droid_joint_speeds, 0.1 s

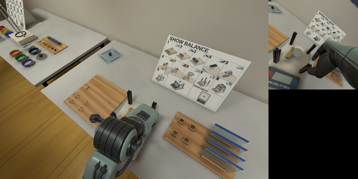R joints -30 -4 125 -7 -85 12, 473 219 168, 0 3 -100, 96 28 1, 16, tips 19 32 148, 21 81 150, 8 53 89, -13 49 80. Torso joints 692. Base. Camera 347 68 661, 34 50 -79, 80 -60 -3

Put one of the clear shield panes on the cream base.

[0.13, 0.03, 0.00, 0.08, -0.02, -0.12, 0.89, -0.003, 0.034, -0.001, 0.001, -0.038, 0.000, 0.000, 0.000, 0.000, 0.000, 0.000, 0.000, 0.000, 0.000, 0.000, 0.00]
